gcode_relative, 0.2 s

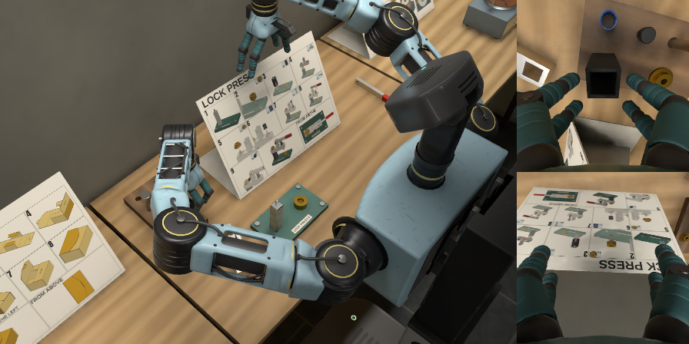R 563 -119 336, 0 0 -100, 0 100 0, 112, tips 19 -66 131, 19 66 131, -19 66 131, -19 -66 131. L 531 192 87, 0 0 -100, 98 18 0, 51, tips 18 33 131, 19 -33 131, -19 -33 131, -19 33 131. Base. Camera -129 648 1156, 43 -46 -78, -73 -68 0

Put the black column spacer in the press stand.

T2 G91 G1 X0.0 Y0.0 Z0.0 A0.0 B0.0 C0.0 S32.1
T2 M100 (thumb) 0.0 -11.8 0.0
T2 M100 (index) 0.0 12.1 0.1
T2 M100 (middle) 0.0 11.7 0.2
T2 M100 (ring) 0.0 -12.3 0.0
